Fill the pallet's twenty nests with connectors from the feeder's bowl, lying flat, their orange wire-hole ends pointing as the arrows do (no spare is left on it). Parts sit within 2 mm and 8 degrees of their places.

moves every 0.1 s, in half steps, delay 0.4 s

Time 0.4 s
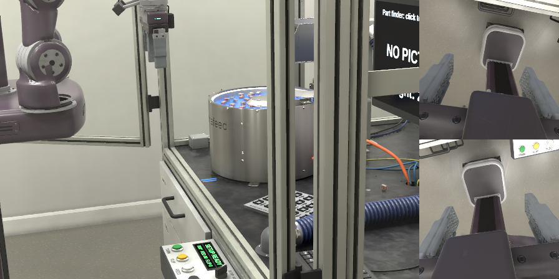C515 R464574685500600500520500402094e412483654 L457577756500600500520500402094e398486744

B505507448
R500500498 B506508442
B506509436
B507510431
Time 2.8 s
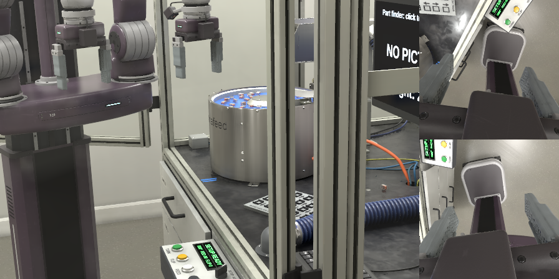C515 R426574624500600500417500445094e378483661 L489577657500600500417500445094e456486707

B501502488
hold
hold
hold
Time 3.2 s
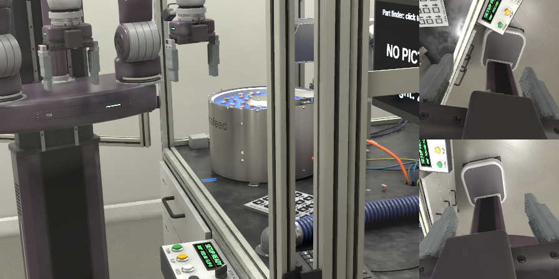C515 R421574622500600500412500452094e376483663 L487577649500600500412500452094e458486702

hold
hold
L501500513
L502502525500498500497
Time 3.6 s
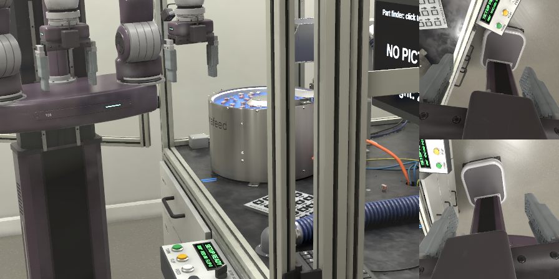C515 R420574622500600500412500453094e376483664 L486577649500600500412500453094e458486702

L505504540500496500500
L510506554500492500495
L510506568500484500500e485490536
Re502496499 L511506581500476500495e480486540
L511508581500470498500
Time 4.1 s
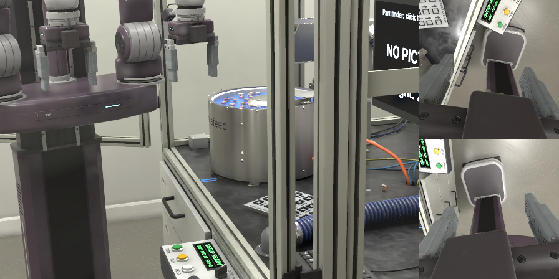C515 R420574622500600500412500453094e376483664 L487578654500600500413500452091e457485705

L511510575502466499496
L511510566502464500500
L509508564502464500496
L510508562502464499500
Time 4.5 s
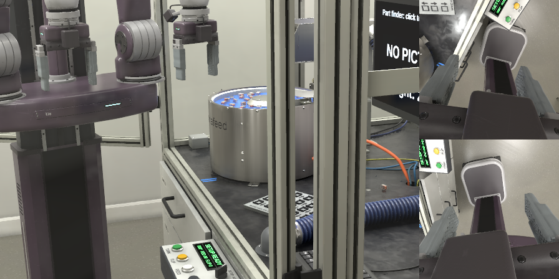C515 R420574622500600500412500453094e376483663 L490579669500600499422499438081e453483713

L508508562502464499496
L508508562502466499500
L508508562502464499495
L508508562504464501500
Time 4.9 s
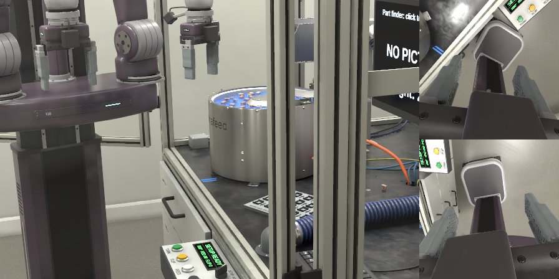C515 R420574622500600500412500453094e376483663 L492582683500600499441499419073e448483718

L510506562502464500496
L510506562502464499500
L510508560502464499496
L508508560502464500500
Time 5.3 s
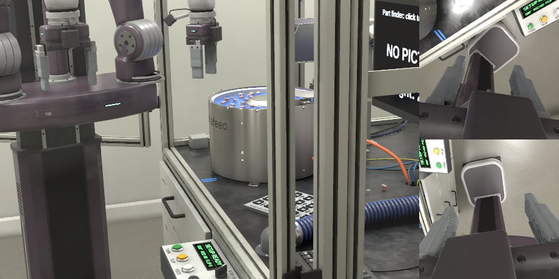C515 R420574622500600500412500453094e376483663 L494584695500600499461499408064e445483719

L508508560504464501496
L508508562504464499500
L509508564502464499496
L509506564502466500500
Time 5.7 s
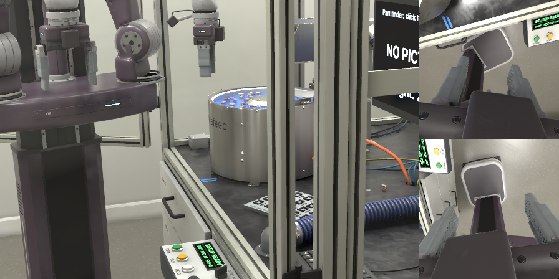C515 R420574622500600500412500453094e376483663 L496586709500600498490498400056e444484718

L512506562504464501496
L512506562504464499500
L510508562502464499496
L508508562502464500500
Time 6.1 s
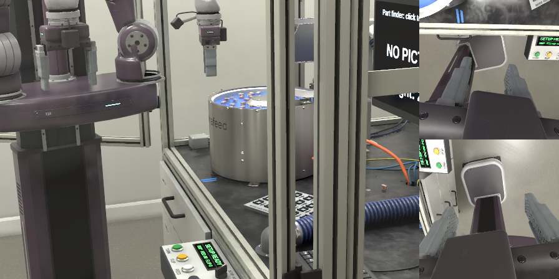C515 R420574622500600500412500453094e376483663 L498587721500600498514499401048e447484716

L505510563502464500496
L507510563502464500500
L508512562504464501496
L510514560504464501500
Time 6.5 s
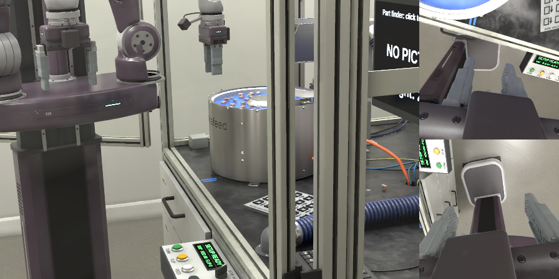C515 R420574622500600500412500453094e376483663 L500589734500600499539499408040e454484718

L509514564502464499494
L512518571502466499500
L515522576502466500496
L515528582502472500500
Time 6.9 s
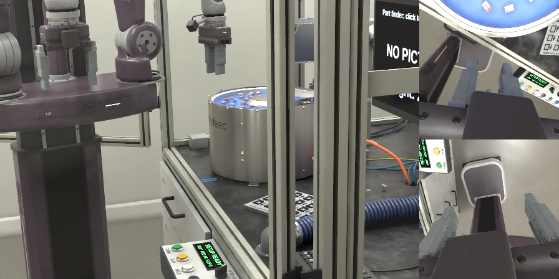C515 R420574623500600500412500453094e376483663 L502592747499600499562500422032e461485724

L513534581502478499500
L511538566
L508538545504496501500
L503534523504498501500
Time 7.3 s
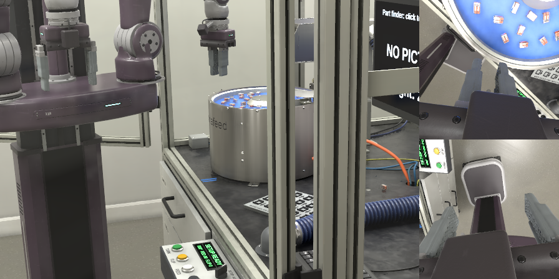C515 R420574623500600500412500453094e376483663 L504596762500600499580499440022e470489734

L500526508
L500514502
hold
hold
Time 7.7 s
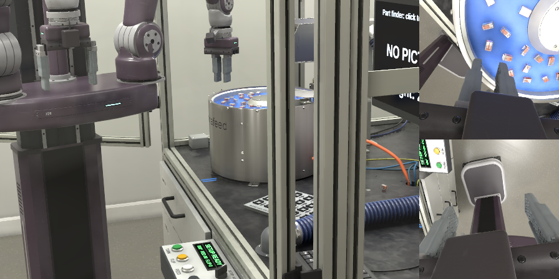C515 R420574623500600500412500453094e376483663 L507606775499600499585500447022e476494744

hold
hold
hold
L498496500
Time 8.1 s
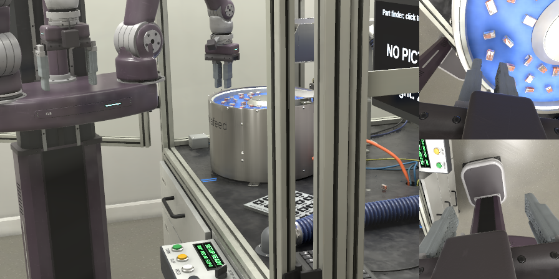C515 R420574623500600500412500453094e376483663 L507608775500600500585500447022e477495745

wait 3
L499514496500502500500
L497530495500506498500
L497534495
L499530496498504500500
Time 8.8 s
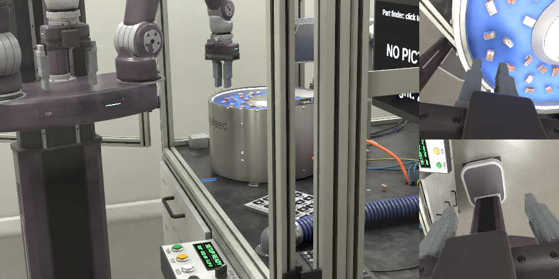C515 R420574623500600500412500453094e376483663 L507607776500600500585500447022e477495745

L499522496
L497516497
hold
hold
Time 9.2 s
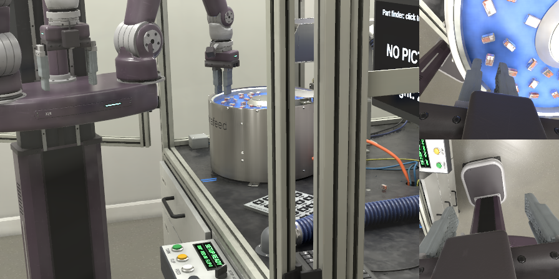C515 R420574623500600500412500453094e376483663 L507615775500600499583500444022e480499748

hold
hold
hold
L500504500
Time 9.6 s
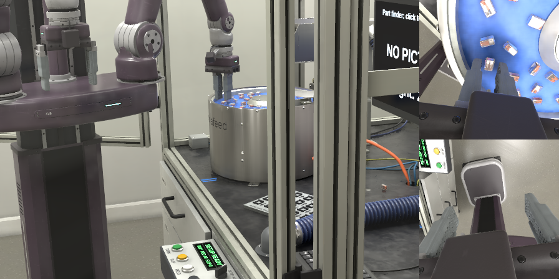C515 R420574623500600500412500453094e376483663 L507617775500600499583499444022e481500749

L500508500
L500508500
L500508498
L499508498
hold
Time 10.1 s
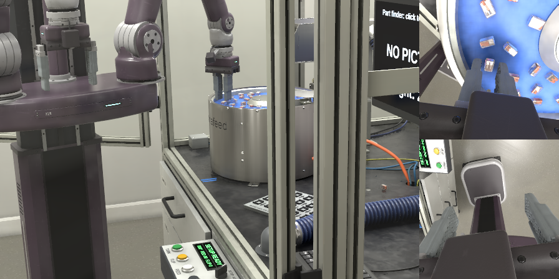C515 R420574623500600500412500453094e376483663 L507618775500600499583499444022e482500750

L498500500
L499498498502500500487
hold
hold
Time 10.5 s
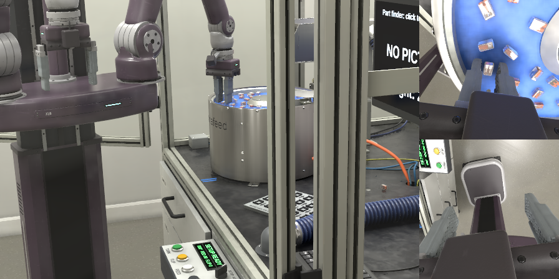C515 R420574623500600500412500453094e376483663 L507619775500600499583499444022e483502750

L498500500
hold
hold
hold
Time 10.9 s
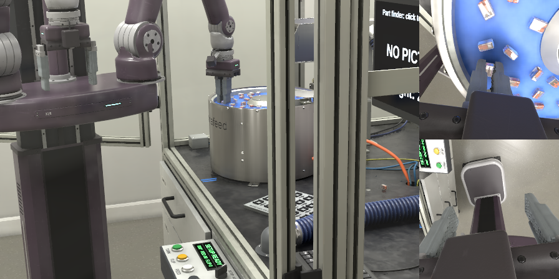C515 R420574623500600500412500453094e376483663 L507619775500600500583500444012e483501750

L499486498
L499472498
L499456496
L502444490
L512440468
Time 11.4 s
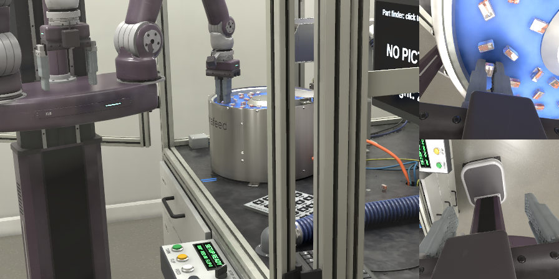C515 R420574623500600500412500453094e376483663 L507619775500600500583500444012e482501750

L524446444
L533468422498502500500
L539490408
L541500405498504500500
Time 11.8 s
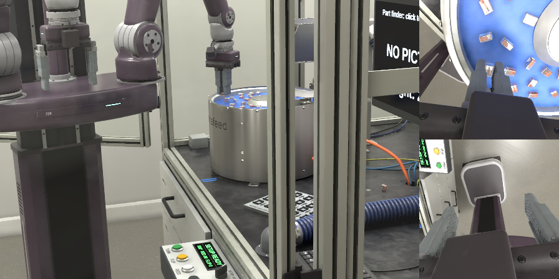C515 R420574623500600500412500453094e376483663 L508608772500600500583500444012e478495743

L544502404498506500500
L544506404498506500500
L541508405498506500500
L543506406497506497500
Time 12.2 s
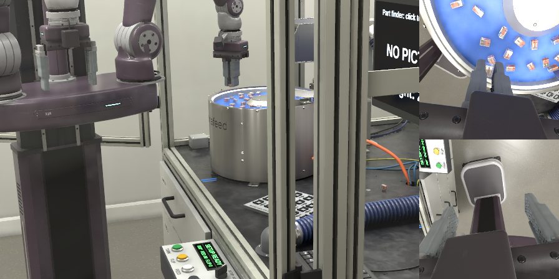C515 R420574623500600500412500453094e376483663 L515604756500600500582500443012e479492733

L544506404497506497500
L544508404498506500500
L546508404498506500500
L544510404497506497500
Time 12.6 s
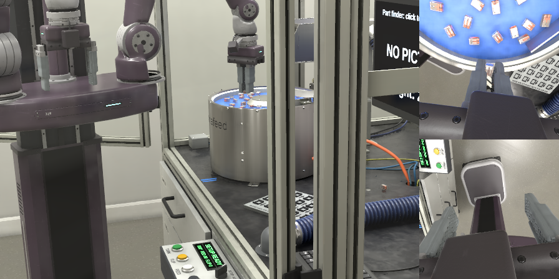C515 R420574623500600500412500453094e376483663 L525605736500600501579501439012e484493724

L543512406497506497500
L543516406498508500500
L543522407498506500500
L542528411499506498500
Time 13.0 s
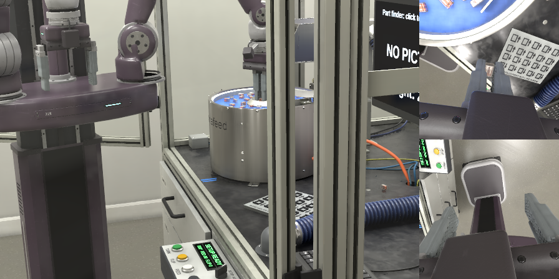C515 R420574622500600500412500453094e376483663 L535607716500600501577501436012e491496715

L540534413499506498500
L538542412496506499500
L535550416496506499500
L532560419499506498500
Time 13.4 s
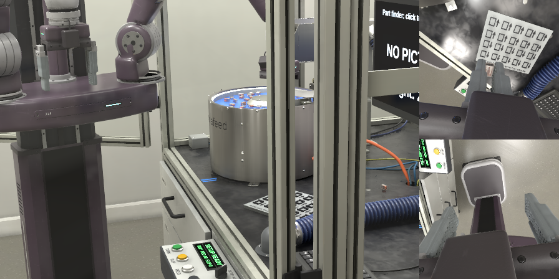C515 R420574622500600500412500453094e376483663 L544611696500600501574501433012e500503704

L530566427499506498500
L528574437499506498500
L525582446
L518586459497504497500
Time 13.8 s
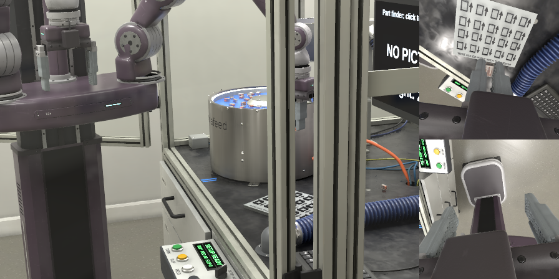C515 R420574622500600500412500453094e376483663 L554623675500600500570500429012e508516693

L511586470
L506578483
L500568492
L499550496
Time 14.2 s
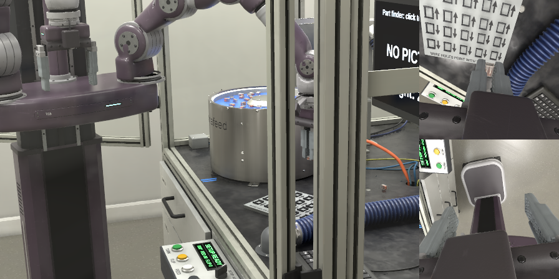C515 R420574622500600500412500453094e376483664 L559638665500600501569501427012e515533685

L498532500
L498516501
hold
hold
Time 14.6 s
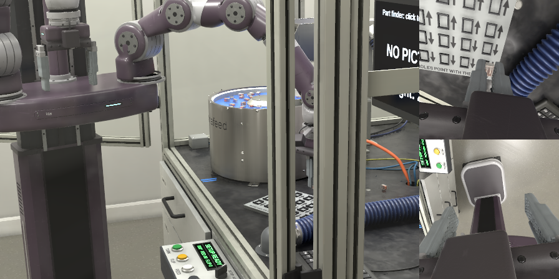C515 R420574622500600500412500453094e376483664 L560654661500600500568499426012e518545682

hold
hold
hold
hold
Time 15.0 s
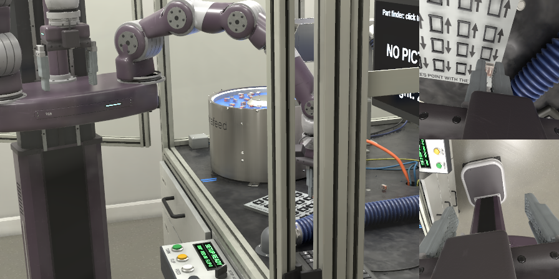C515 R420574622500600500412500453094e376483664 L560657661501600499568499426012e518547682

L496496501
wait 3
L497510503
L495524505
L495528505
L495524503
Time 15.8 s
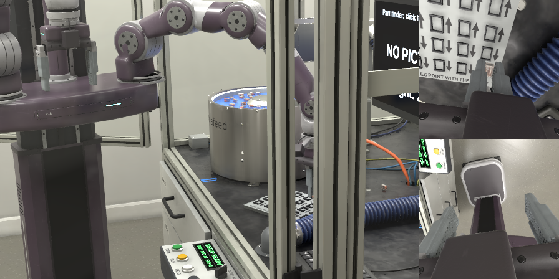C515 R420574622500600500412500453094e376483663 L560657661501600499568499426012e518547682

L495518503
L498512501
L498506500
hold
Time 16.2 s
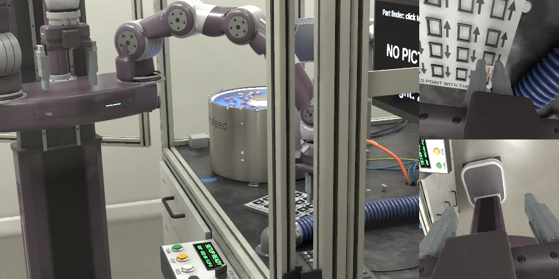C515 R420574622500600500412500453094e376483663 L559663662501600499568499426012e519551682

hold
hold
L498500501
L498504501500502500500
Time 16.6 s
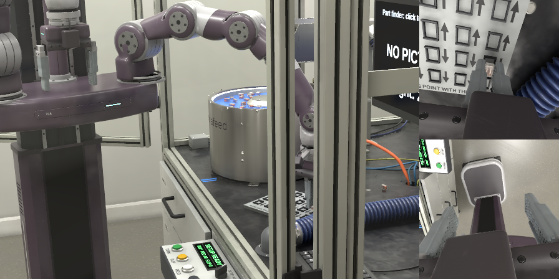C515 R420574622500600500412500453094e376483664 L559665662501600499568499426012e519553682

L500508502
L500508502
L498506501
hold
hold
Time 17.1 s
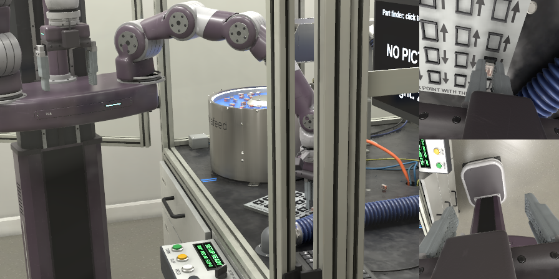C515 R420574622500600500412500453094e376483663 L559666662501600499567499426012e519555682

L498498500500500500507
hold
hold
L498496501
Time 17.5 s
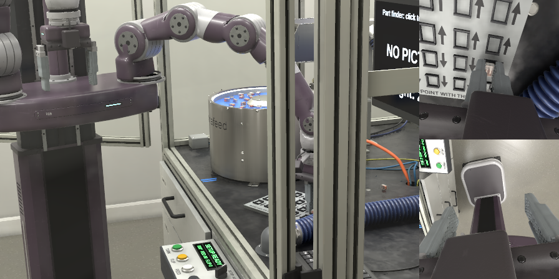C515 R420574622500600500412500453094e376483664 L560667662501600499567499426012e519556682

hold
hold
L498486500
L498474500
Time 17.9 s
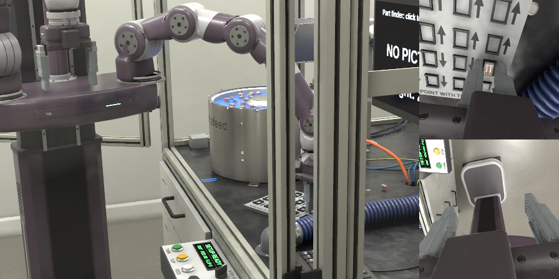C515 R420574622500600500412500453094e376483663 L560667662501600499567499426019e519556682

L498460501
L497446503
L494428507
L493416511
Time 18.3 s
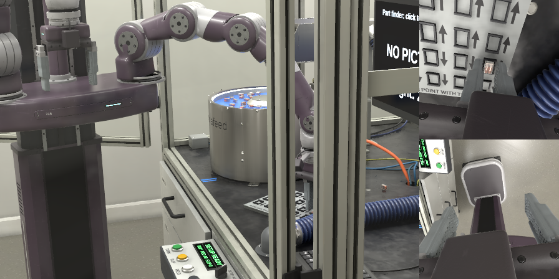C515 R420574622500600500412500453094e376483663 L560665662501600499567499426019e519553682

L489408518
L487404528502498500500
L483406537
L479410546501498502500
